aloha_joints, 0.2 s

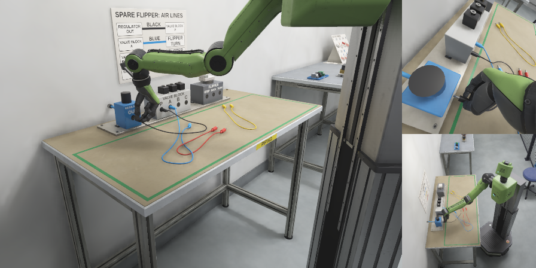R joints 32 15 61 -96 130, 568 -336 907, 38 22 -90, -64 -64 -43, 6, tips 15 37 124, 24 58 125, 6 58 124, -10 43 56. Torso joints 857. Base. Camera 278 670 1245, 5 -93 -37, -100 -5 -1
[0.555, 0.263, 1.062, -1.682, 2.264, 0.06, 0.015, 0.037, 0.124, 0.024, 0.058, 0.125, 0.006, 0.058, 0.124, -0.010, 0.043, 0.056, 0.857, 0.000, 0.000, 0.000]

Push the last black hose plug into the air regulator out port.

[0.576, 0.267, 1.024, -1.663, 2.258, 0.00, 0.016, 0.052, 0.118, 0.023, 0.050, 0.122, 0.005, 0.051, 0.121, -0.010, 0.044, 0.056, 0.857, 0.000, 0.000, 0.000]
